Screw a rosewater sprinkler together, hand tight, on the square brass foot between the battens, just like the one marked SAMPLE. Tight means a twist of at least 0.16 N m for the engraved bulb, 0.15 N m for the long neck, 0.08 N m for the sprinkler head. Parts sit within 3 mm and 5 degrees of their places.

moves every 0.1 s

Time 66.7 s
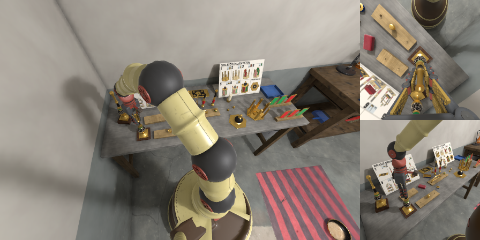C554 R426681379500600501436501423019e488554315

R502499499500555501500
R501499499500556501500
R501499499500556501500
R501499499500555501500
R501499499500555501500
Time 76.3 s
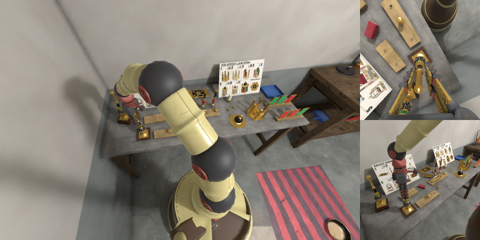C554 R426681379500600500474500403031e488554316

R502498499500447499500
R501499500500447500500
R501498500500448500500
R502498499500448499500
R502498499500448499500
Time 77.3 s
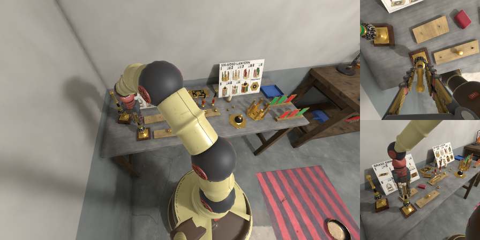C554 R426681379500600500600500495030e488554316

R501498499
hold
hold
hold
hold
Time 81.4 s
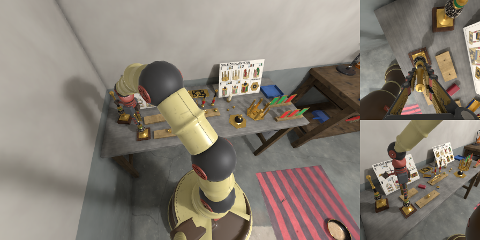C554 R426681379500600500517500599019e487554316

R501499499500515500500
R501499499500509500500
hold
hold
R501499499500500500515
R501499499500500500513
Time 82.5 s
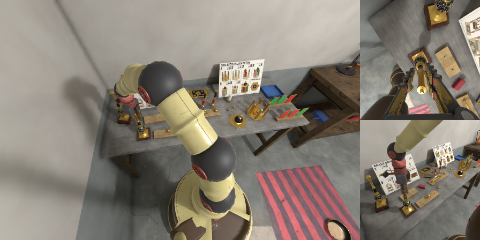C554 R426682379500600500531500595032e487554316

R502489500500495500500
R501480500500489500500
R502464500500479500500
R504453501500470500500
R511454504500460500500
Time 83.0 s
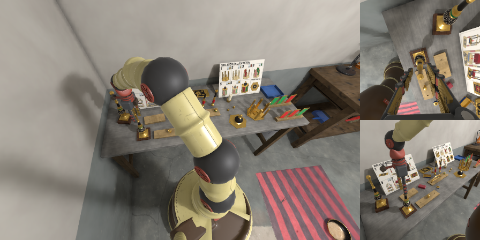C554 R427668379500600500501500600046e492549312

R519465508500452500500
R530483513500450499500
R539498516500450499500
R545513514499450499500
R547523511499451499500
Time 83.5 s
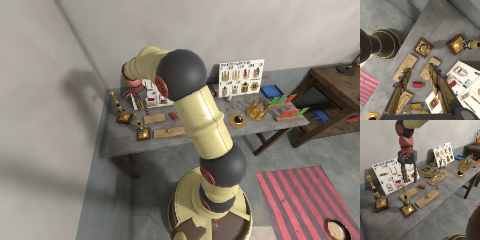C554 R443662386499600500421499561050e500545311

R545531506500450499500
R542534501501449499500
R540539496501448499500
R538542492500448499500
R535545490500449499500
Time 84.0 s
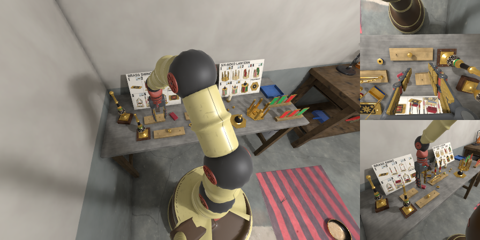C554 R465682386500600500405499470050e506548316

R531545490501451499500
R525542491501457499500
R519536494500465500500
R512526496500476500500
R506515498501486500500
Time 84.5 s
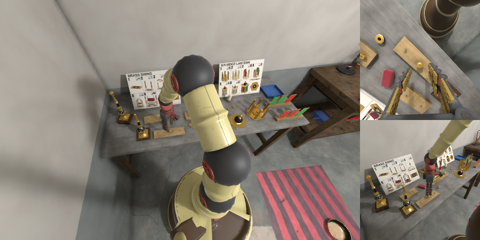C554 R477704383500600500448499415050e506555323

R502505498501493499500
hold
R501498499500500500500
R501499500
R501499500
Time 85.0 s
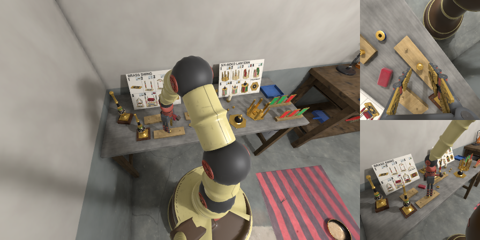C554 R477706383500600500453500412050e506555323

hold
hold
hold
R500498499
hold
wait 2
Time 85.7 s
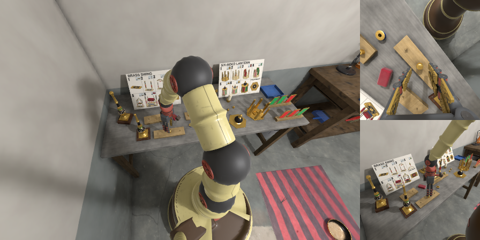C554 R477706383500600500453500412050e506555323

R501504499500500500492
R502510499
R502518499
R501522500
R501520499
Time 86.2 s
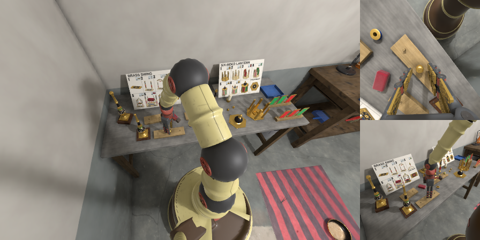C554 R477713383500600500453500412043e504560328

R501512499500500501476
R501505499
R501501500
R501499500501500500500
hold
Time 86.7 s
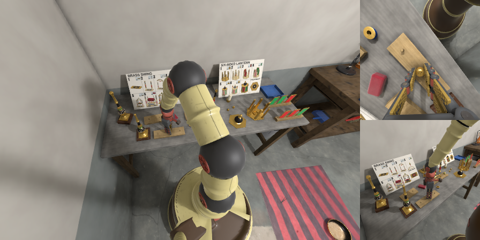C554 R477717383500600500453500412023e503562329

hold
R501496499500500500494
R501492500
R501483500
R500474499
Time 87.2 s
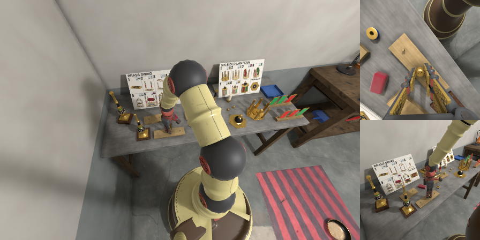C554 R477714383500600500453500412022e504560327

R495464496500496500500
R489456494500490500500
R483450492500480499500
R480448490499470499500
R478446490499460499500
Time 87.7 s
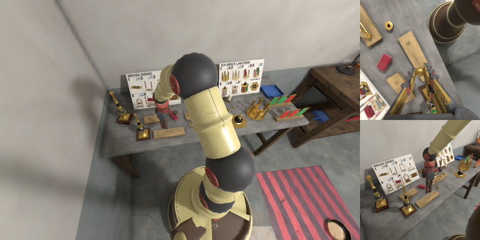C554 R470691380500600501480501402022e507548314

R477446489499453500500
R477446490499449500500
R477447491499448499500
R473452493499447499500
R469458495499447499500
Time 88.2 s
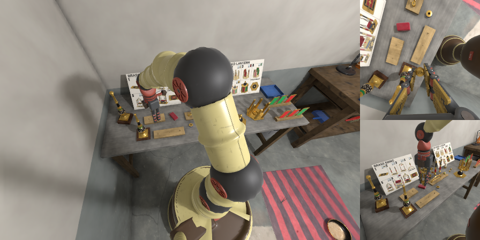C554 R457663374500600501567500425022e509539301

R465466500499447500500
R462473503499447500500
R459481507499448500500
R458489509500450500500
R463500509500456501500
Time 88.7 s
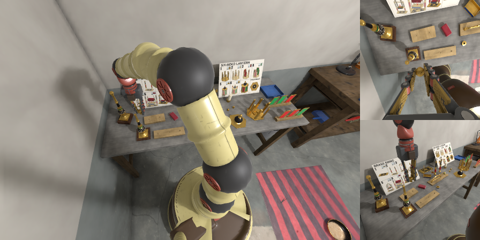C554 R435651377501600500599499514022e500541305

R471508507500463501500
R482509505500475501500
R492505503500485501500
R499502501
R501499500501498501500
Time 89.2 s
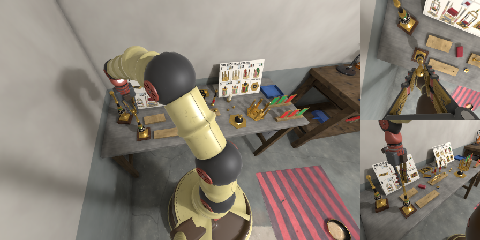C554 R426655379500600500585500553022e494545309

hold
hold
hold
hold
R503498500
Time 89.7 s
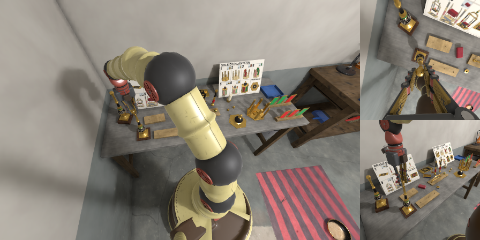C554 R426655379500600500584500554022e494545309

hold
hold
hold
R502499500
R502500500
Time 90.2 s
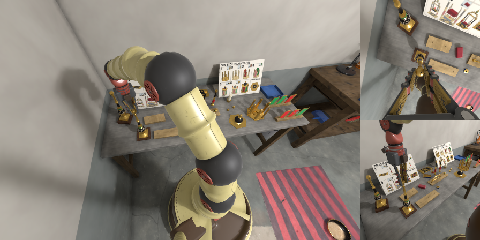C554 R426655379500600500584500554022e494545309

R502501500
R502502500
R502503500
R502504499
R502504499
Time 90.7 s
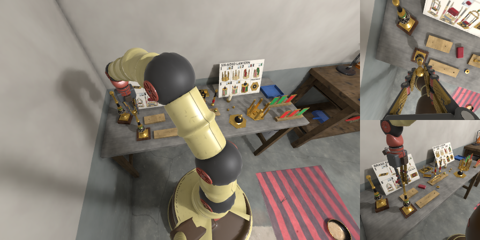C554 R426657379500600500584500554022e493546310

R502498499
hold
hold
hold
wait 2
R501498500500504500500
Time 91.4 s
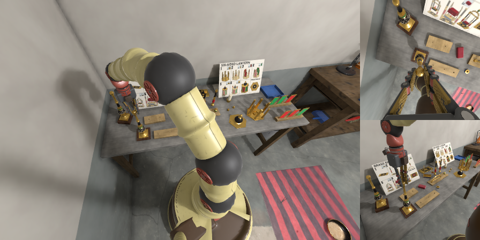C554 R427657379500600500584500554022e494546309

R501498500500523500500
R502499500500543501500
R502499499500552501500
R501499499500554501500
R501499500500555501500
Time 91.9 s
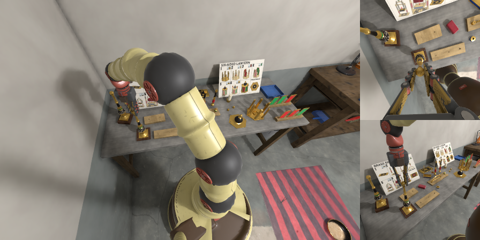C554 R426657379500600500598500482022e493546310

R501499500500554501500
R501499499500554501500
R501499499501554501500
R501499499501555501500
R501499500501552501500
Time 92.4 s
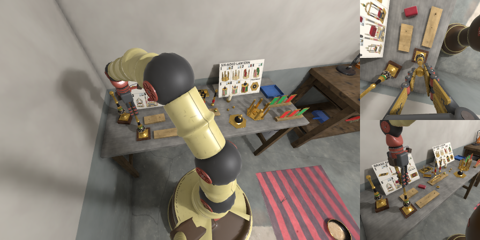C554 R426657379501600500536500407022e493546310

R501499500500539501500
R502499500500526501500
R502499499501519501500
R501499499501518501500
R501499500500518501500
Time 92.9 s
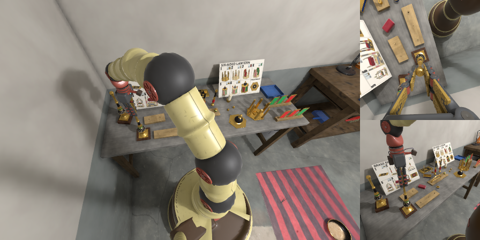C554 R426657379500600500484500401022e493546310

R501499500500520501500
R501499499500533501500
R501499499500546501500
R501499500500553501500
R501499500500554501500
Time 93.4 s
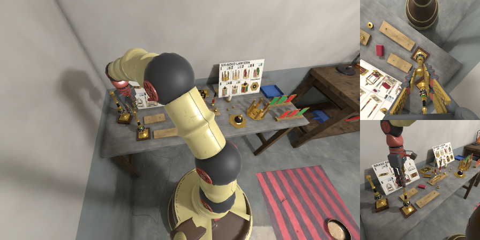C554 R426657379500600500432500427022e493546310

R501499500500554501500
R501499500501554501500
R501499500501555501500
R501499500500555501500
R501499500500554501500
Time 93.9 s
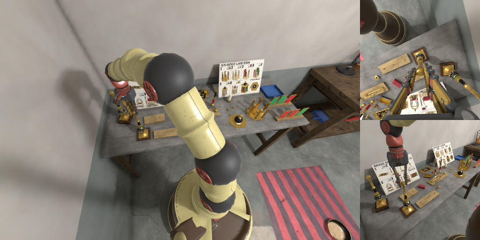C554 R426657379501600500405501531022e493546310

R501499500501554501500
R501499499501554501500
R502499499501554501500
R502499500501554501500
R501499500501555501500
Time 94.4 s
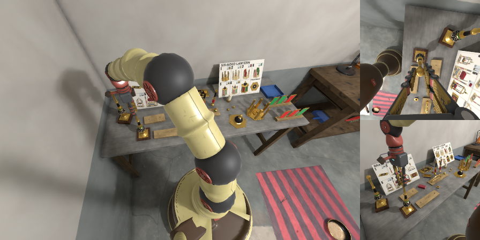C554 R426657379501600499476501597022e493546310

R501499500501555501500
R502499500501552501515
R502499500501540501512
R501499500501526500500
R501499499501512500500
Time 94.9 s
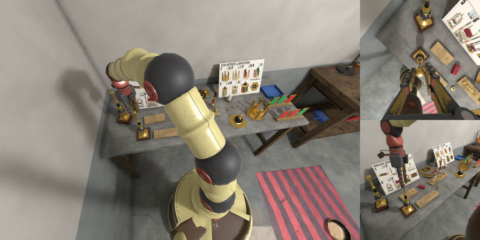C554 R426658379500600499551501586026e493547310

R502498499
hold
R502498500500500500500
hold
hold
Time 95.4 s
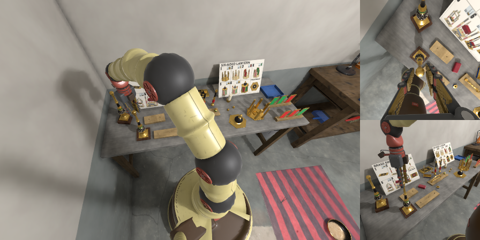C554 R426658379500600500557500582034e493546310

R501498499500477500500
R502498499500454500500
R502498499500445500500
R502498499500444500500
R501498500500444500500
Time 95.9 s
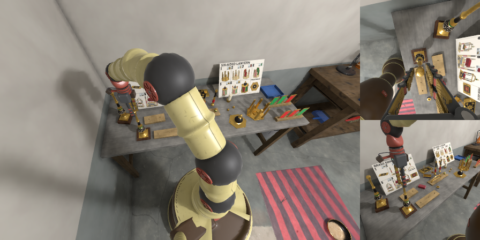C554 R426658379500600500485500599034e493546310

R502498500500445500500
R502498500500445499500
R502498499500445499500
R501498499500445500500
R502499499500444500500
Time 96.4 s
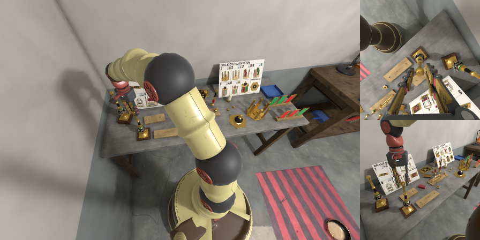C554 R426658379500600500407500537034e494546310

R502499500500444499500
R502498500500445499500
R501498500500445499500
R501498499500445499500
R502498499499445500500
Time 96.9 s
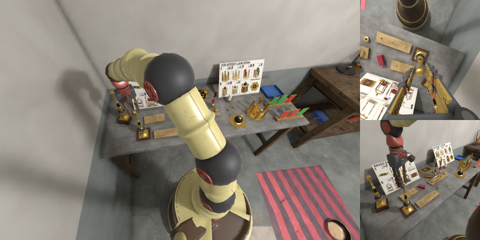C554 R426658379500600500421500438034e493546310

R502498500499444500500
R502499500500444500500
R501499499500445500500
R501498499500445499500
R501498500501445500500
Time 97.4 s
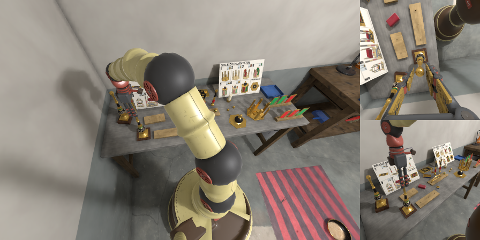C554 R426658379500600500514499401034e493546310

R501498500500445500500
R502498499500447500484
R502498499500459500500
R502499499500474500500
R502498500500488500500
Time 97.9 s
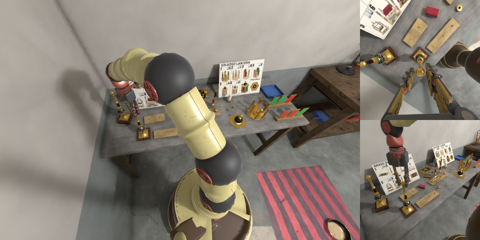C554 R426658379500600500582500443034e493546310

R501498500500496500500
hold
hold
hold
R502499499500500500494
hold
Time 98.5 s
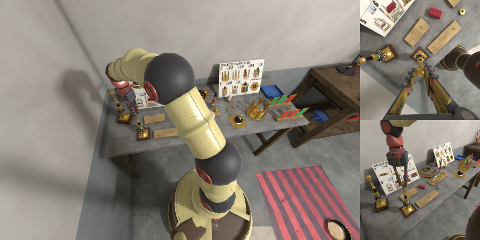C554 R426658379500600500584500446023e493546310

hold
R501499499500524500500
R501499499500547500500
R502499499500555501500
R502499500500555501500
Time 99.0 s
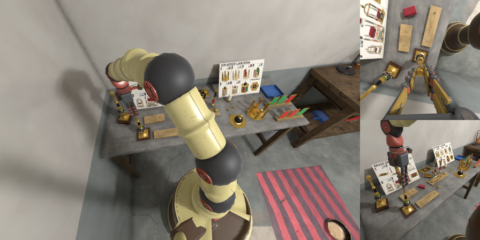C554 R426658379500600500534500406022e493546310

R501499500500555501500
R501499499500555501500
R501499499501555501500
R501499500500556501500
R501499500500556501500
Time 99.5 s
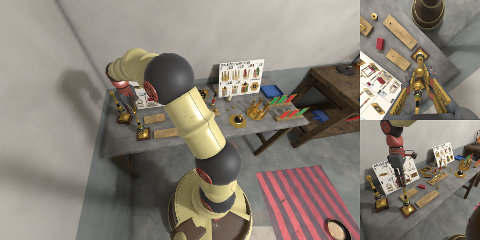C554 R426658379500600500436500423022e493546310

R501499500500555501500
R501499499500555501500
R501499500500556501500
R501499500501556501500
R501499500501555501500
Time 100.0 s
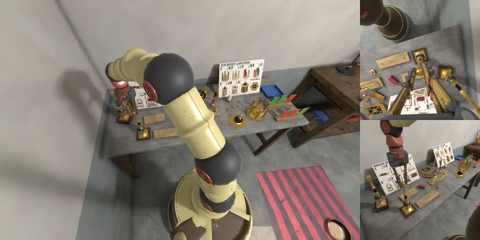C554 R426658379501600500401501517022e493546310

R501499500501555501500
R502499500500556501500
R502499500500556501500
R501499500501555501500
R501499499501555501500
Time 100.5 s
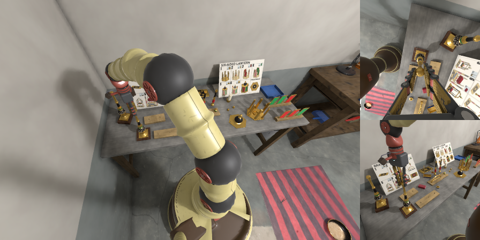C554 R426658379501600499465501594022e493547310

R501499500501556501500
R502499500501556501500
R502499500501553501515
R501499500501540501511
R501499500501526500500
